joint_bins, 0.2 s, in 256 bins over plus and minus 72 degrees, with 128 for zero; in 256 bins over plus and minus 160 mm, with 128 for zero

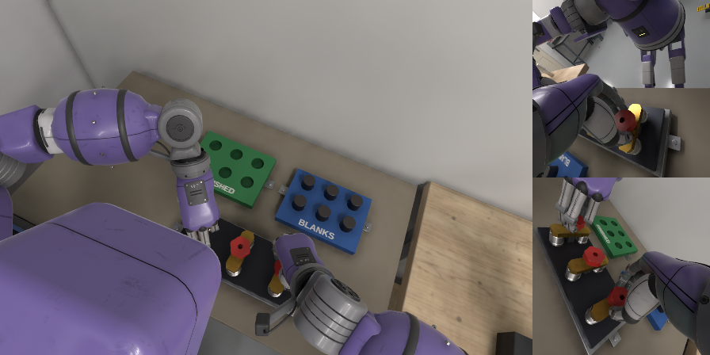R joints 146 57 -96 137 80 -66 52, 422 -94 100, -1 -1 -100, 83 55 -1, 33, tips 17 24 124, 24 71 125, 6 72 125, -10 41 62. L joints 144 40 -104 98 142 -84 -85, 423 94 101, 1 1 -100, 75 66 1, 33, tips 13 -21 124, 24 -69 125, 7 -69 125, -10 -41 63. Torso joints 329. Camera 262 -84 709, 46 15 -87, 42 -91 7

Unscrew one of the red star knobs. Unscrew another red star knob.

121 131 132 117 154 138 71 47 128 129 128 128 126 128 128 126 128 128 128 127 134 139 123 141 123 151 158 48 128 127 127 128 129 127 128 129 128 128 128 126 128
